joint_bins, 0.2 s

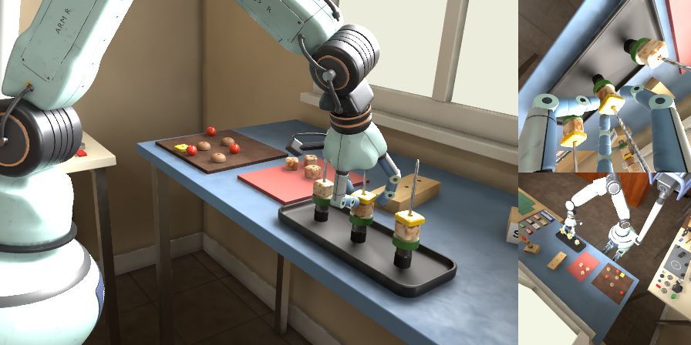R joints 38 15 105 37 47 -86, 438 -234 93, 34 17 -93, 84 39 38, 40, tips 0 -16 133, 29 17 147, -30 17 147. Torso joints 190. Base. Camera -32 -816 405, 41 84 -35, 90 -43 3

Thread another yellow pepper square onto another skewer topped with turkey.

128 128 128 128 128 128 67 128 128 128 126 127 129 130 127 129 128 128 128 128
